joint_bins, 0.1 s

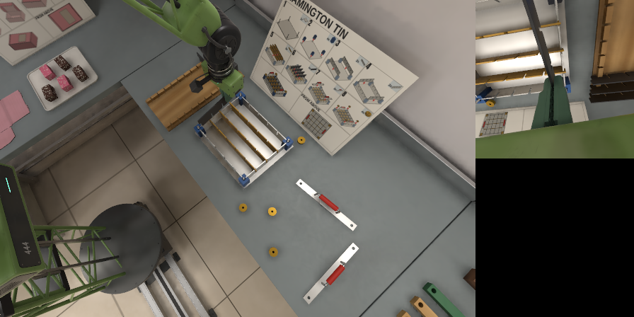R joints 0 46 103 0 31 -12, 863 5 969, 0 0 -100, -21 98 0, 2. Torso joints 755. Base. Camera 707 -361 1556, 12 30 -95, 83 -56 -7

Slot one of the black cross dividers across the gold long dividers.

130 129 128 128 127 129 0 128 128 128 128
